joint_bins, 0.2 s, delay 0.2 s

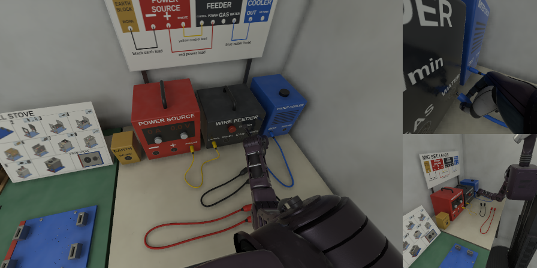R joints 8 14 27 80 -23 -59 92, 442 -499 47, 50 -11 -86, -21 -98 0, 4, tips 16 27 104, 13 50 106, 6 38 53, -9 36 47, -19 35 42. Torso joints 832. Base. Head -27 50. Camera 119 -38 699, 57 -29 -77, -45 -89 0

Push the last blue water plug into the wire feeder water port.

127 131 126 127 134 131 122 0 127 128 128 128 127 127 128 128 128 128 128 128 128 128 128 128 128 128 128 128 128
